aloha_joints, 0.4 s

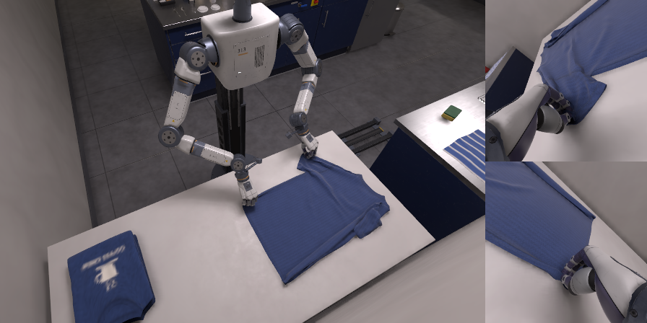R joints 19 37 -62 93 -1 -53 68, 473 -174 16, 1 0 -100, 100 0 1, 0, tips 15 46 121, 17 58 125, 4 54 124, -12 52 122, -28 54 109. L joints -6 39 -45 107 -16 -64 81, 370 234 17, 0 0 -100, -94 -34 -1, 0, tips 15 -47 121, 22 -58 125, 3 -56 124, -13 -53 122, -28 -55 109. Torso joints 888. Base. Camera 996 -490 1183, -52 27 -81, 46 89 0
[-0.110, 0.683, -0.777, 1.867, -0.276, -1.110, 1.415, 0.00, 0.015, -0.047, 0.121, 0.022, -0.058, 0.125, 0.003, -0.056, 0.124, -0.013, -0.053, 0.122, -0.028, -0.055, 0.109, 0.328, 0.639, -1.080, 1.625, -0.016, -0.919, 1.187, 0.00, 0.015, 0.046, 0.121, 0.017, 0.058, 0.125, 0.004, 0.054, 0.124, -0.012, 0.052, 0.122, -0.028, 0.054, 0.109, 0.888, 0.000, 0.000, 0.000]

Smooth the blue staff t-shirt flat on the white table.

[-0.175, 0.770, -0.766, 1.982, -0.339, -1.083, 1.423, 0.00, 0.019, -0.073, 0.106, 0.020, -0.039, 0.117, 0.004, -0.047, 0.120, -0.013, -0.053, 0.122, -0.028, -0.054, 0.109, 0.266, 0.667, -1.057, 1.707, -0.134, -0.929, 1.256, 0.00, 0.019, 0.073, 0.106, 0.019, 0.037, 0.116, 0.005, 0.048, 0.121, -0.012, 0.052, 0.122, -0.028, 0.054, 0.109, 0.888, 0.000, 0.000, -0.001]
